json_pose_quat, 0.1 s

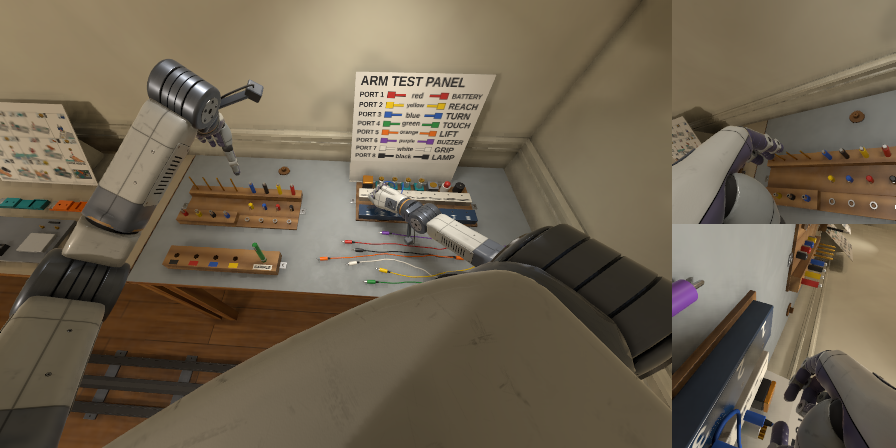R 529 -447 77, 74 -50 -45, 58 82 4, 12, tips 17 28 106, 18 66 107, 6 44 74, -10 40 66, -21 39 59. L 625 -13 356, 0 0 -100, -100 0 0, 96, tips 15 12 123, 21 -106 124, 4 -106 125, -13 -107 122, -28 -104 102. Base. Camera 112 -32 741, 48 -25 -84, -46 -89 0
{"right": {"position": [0.529, -0.447, 0.077], "rotation": [0.505, 0.266, 0.808, -0.145], "gripper": 0.012, "thumb": [0.017, 0.028, 0.106], "index": [0.018, 0.066, 0.107], "middle": [0.006, 0.044, 0.074], "ring": [-0.010, 0.040, 0.066], "little": [-0.021, 0.039, 0.059]}, "left": {"position": [0.625, -0.013, 0.356], "rotation": [0.000, 0.707, -0.707, 0.000], "gripper": 0.096, "thumb": [0.015, 0.012, 0.123], "index": [0.021, -0.106, 0.124], "middle": [0.004, -0.106, 0.125], "ring": [-0.013, -0.107, 0.122], "little": [-0.028, -0.104, 0.102]}, "base": [0.000, 0.000, 0.000]}

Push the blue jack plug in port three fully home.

{"right": {"position": [0.499, -0.434, 0.094], "rotation": [0.467, 0.273, 0.831, -0.135], "thumb": [0.017, 0.027, 0.106]}}
